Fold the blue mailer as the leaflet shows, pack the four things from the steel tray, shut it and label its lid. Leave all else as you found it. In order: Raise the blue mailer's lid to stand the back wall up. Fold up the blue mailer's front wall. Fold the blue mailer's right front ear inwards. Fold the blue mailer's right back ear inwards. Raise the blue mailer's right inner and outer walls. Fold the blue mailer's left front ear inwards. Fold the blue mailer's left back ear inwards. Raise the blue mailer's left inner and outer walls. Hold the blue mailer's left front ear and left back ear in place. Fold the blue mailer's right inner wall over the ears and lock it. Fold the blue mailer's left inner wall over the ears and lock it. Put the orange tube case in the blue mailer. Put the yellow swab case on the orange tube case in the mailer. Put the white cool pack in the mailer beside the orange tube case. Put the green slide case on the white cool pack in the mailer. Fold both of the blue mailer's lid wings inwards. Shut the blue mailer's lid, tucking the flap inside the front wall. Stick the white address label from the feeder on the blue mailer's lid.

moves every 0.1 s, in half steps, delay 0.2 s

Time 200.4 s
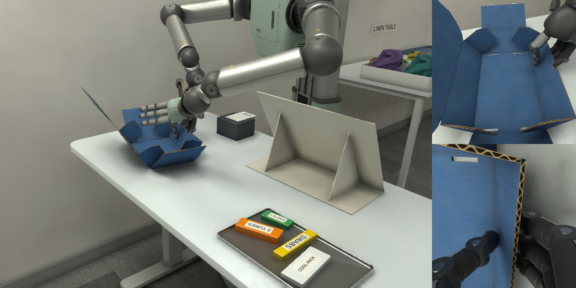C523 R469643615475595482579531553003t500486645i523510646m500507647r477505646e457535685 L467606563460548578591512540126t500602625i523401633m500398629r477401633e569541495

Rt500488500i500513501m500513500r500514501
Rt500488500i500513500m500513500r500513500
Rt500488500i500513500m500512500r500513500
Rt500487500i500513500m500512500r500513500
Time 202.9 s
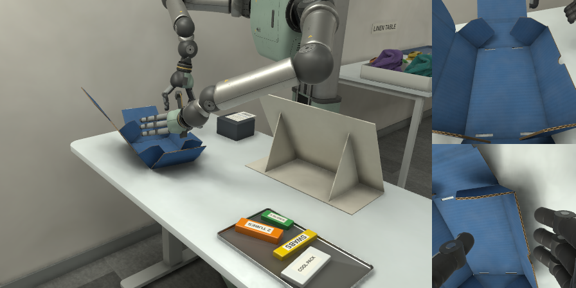C523 R465618627483597486595520525062t500459645i523539647m500539647r477539647e457519701 L466617567459547578591511540126t500602625i523401633m500398629r477401633e564547497

R476476531495532486500 L499514510
R474478532497530488500 L498512508
R474478532497530488500 L500510506
R472480530497530486500 L500504502
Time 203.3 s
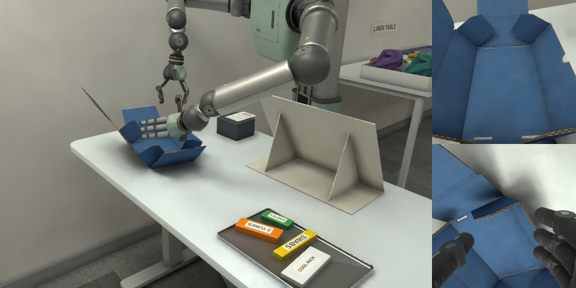C523 R459613634489598486599511501062t500459645i523539647m500539647r477539647e459516711 L465620569458546578590512541126t500602625i523401633m500398629r477401633e563548498

R468490528497528486500 L502502502
R461498526497530488500 L502504502
R457502524497530488500 L500504502
R455504527497532488500 L500504500
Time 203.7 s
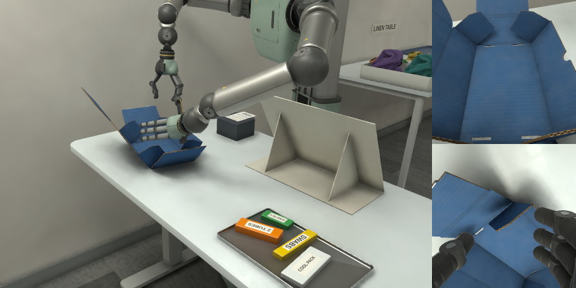C523 R452609640496599486598501478062t500459645i523539647m500539647r477539647e462516719 L465622569458546578590512541126t500602625i523401633m500398629r477401633e562549498

R460506528497530488500 L502502500
R462506528495530488500 L502502502
R461504526495530488500 L502504502
R459504524497530488500 L502504504
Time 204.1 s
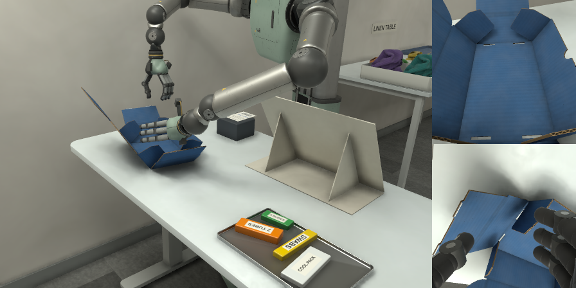C523 R443611645502599484591492458062t500459645i523539647m500539647r477539647e463518723 L465623569458546578590512541126t500602625i523401633m500398629r477401633e562550498

R457506524497530488500 L502504504
R457506524497530486500e498502494 L500506502
R459504526497530488500 L502506502
R456506529497530488500 L502504502
